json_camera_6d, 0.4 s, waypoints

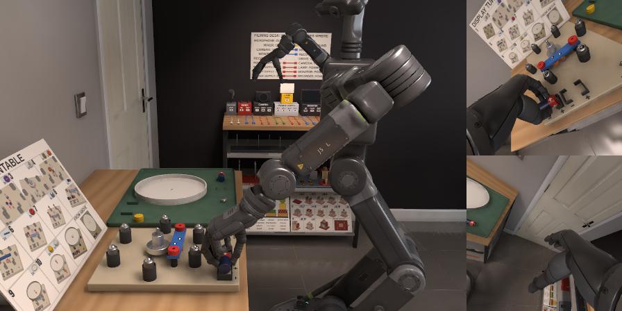R 149 -319 1689, -1 96 28, -97 -8 23, 96, tips 15 -12 123, 21 106 124, 4 106 125, -13 107 122, -28 104 102. L -18 229 876, -1 96 28, 100 1 1, 19, tips 15 -30 124, 24 -64 125, 7 -64 125, -10 -43 56, -22 -42 51. Base. Camera 524, 1 -96 -28
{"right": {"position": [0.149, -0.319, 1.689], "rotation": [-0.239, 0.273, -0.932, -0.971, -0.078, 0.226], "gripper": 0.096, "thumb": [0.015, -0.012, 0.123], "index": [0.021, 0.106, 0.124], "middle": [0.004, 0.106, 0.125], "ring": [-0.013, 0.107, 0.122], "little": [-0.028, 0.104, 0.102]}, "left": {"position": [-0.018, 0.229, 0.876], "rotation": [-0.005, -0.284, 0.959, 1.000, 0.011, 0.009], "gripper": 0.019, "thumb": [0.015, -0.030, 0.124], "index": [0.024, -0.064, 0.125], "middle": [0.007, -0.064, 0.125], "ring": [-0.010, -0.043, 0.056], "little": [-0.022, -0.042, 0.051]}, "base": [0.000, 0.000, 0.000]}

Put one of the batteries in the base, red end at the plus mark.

{"right": {"position": [0.149, -0.319, 1.689], "rotation": [-0.239, 0.273, -0.932, -0.971, -0.078, 0.226], "gripper": 0.096, "thumb": [0.015, -0.012, 0.123], "index": [0.021, 0.106, 0.124], "middle": [0.004, 0.106, 0.125], "ring": [-0.013, 0.107, 0.122], "little": [-0.028, 0.104, 0.102]}, "left": {"position": [-0.019, 0.233, 0.877], "rotation": [-0.005, -0.284, 0.959, 1.000, 0.011, 0.008], "gripper": 0.004, "thumb": [0.017, -0.048, 0.118], "index": [0.022, -0.054, 0.122], "middle": [0.005, -0.055, 0.121], "ring": [-0.010, -0.043, 0.056], "little": [-0.022, -0.042, 0.051]}, "base": [0.000, 0.000, 0.000]}
